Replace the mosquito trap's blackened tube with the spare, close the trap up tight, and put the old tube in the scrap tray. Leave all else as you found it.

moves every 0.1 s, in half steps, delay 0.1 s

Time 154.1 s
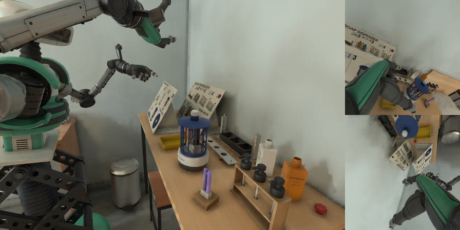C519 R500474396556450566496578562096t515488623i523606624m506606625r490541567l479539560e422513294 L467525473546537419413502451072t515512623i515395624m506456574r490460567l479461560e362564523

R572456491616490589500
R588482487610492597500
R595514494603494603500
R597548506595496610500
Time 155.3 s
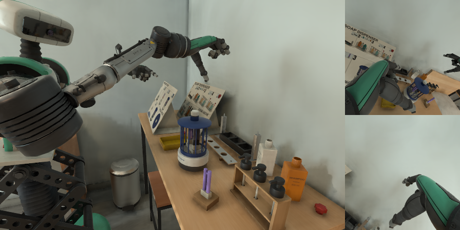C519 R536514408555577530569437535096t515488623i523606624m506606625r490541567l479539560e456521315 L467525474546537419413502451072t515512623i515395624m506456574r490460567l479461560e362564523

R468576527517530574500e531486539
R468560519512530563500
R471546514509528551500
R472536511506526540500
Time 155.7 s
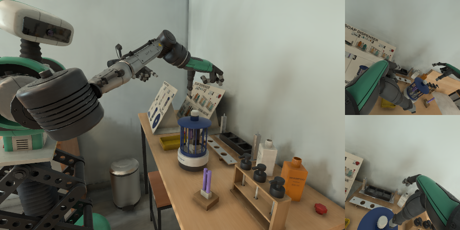C519 R528530414519592533597476511096t515488623i523606624m506606625r490541567l479539560e461519322 L467525474546537419413501451072t515512623i515395624m506456574r490460567l479461560e362564523

R477526508502522532500
R483518505500516523500e508488514
R490510501500510515500e504488509
Re501494502
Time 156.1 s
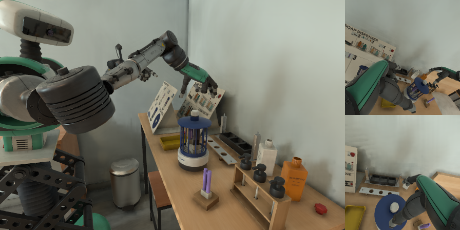C519 R524536415505594534600496497096t515488623i523606624m506606625r490541567l479539560e463519325 L467525474546537419413501451072t515512623i515395624m506456574r490460567l479461560e362564523

R498502501
hold
R500500500500500500500
Ri500498501
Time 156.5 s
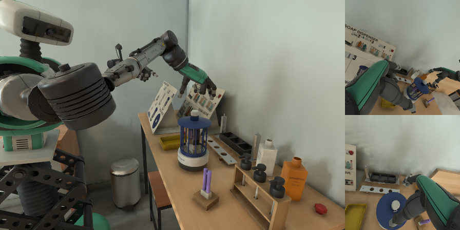C519 R523536415503594534600498496096t515488623i523606624m506606625r490541567l479539560e463518326 L467525474546537419413502451072t515512623i515395624m506456574r490460567l479461560e362564523

R500500500498504501500t500506501i500491501m500494500
R498498501494510502500t500511501i500486501m500488500
R499498502487522505500t500511501i501488500m500488500
R499498504480534509500t500512500i501490500m500488500
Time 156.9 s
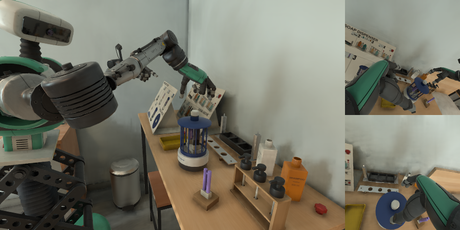C519 R523536415504595530599500488081t515498624i523592626m506595625r490541567l479539560e464517328 L467525473546537419413502451072t515512623i515395624m506456574r490460567l479461560e362564523

R498500507474544511500t500512500i500490500m500488500
R498500507470548510500t500511500i500495500m500489500
R500508506470548510500t500506500i500496500m500495500
R499524504471544510500t500501500i500499500e519480580
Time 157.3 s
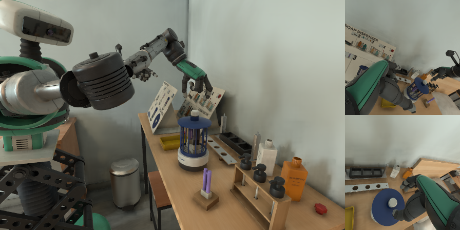C519 R523536415503599513592502461059t515510624i524584626m506583625r490541567l479539560e469513340 L467525474546537419413502451072t515512623i515394624m506456574r490460567l479461560e362564523

R499534502479532508500t500512499i499493499m500495499r500500498l500500498e507478552
R500536500489516505500t500501500i500499500m500499500r500500499l500500499e502486524
R500520500496506501500t500509499i500495499m500495499r500500499l500500499e500496506
Rt500495500i500502500m500502500r500500501l500500501
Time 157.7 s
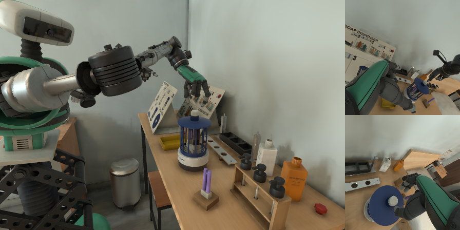C519 R523543415500600500582500443049t515516624i524580625m506580625r490540565l479539559e471510351 L467525474546537419413502451072t515512623i515394624m506456574r490460567l479461560e362564523

R500500500i500502500
hold
Rt500501500i500499500m500500501
R500506500t500506500i500495500m500496500
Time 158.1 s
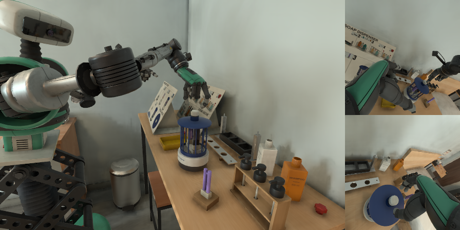C519 R523543415500600500582500443054t515512624i524581625m506582625r490540566l479539560e471510351 L467525474546537419413502451072t515512623i515394624m506456574r490460567l479461560e362564523

R501516502
R501530502500502500500t500505500i500495500m500495500
R501540504500504500500m500496500
R501540504t500501500i500499500m500499500
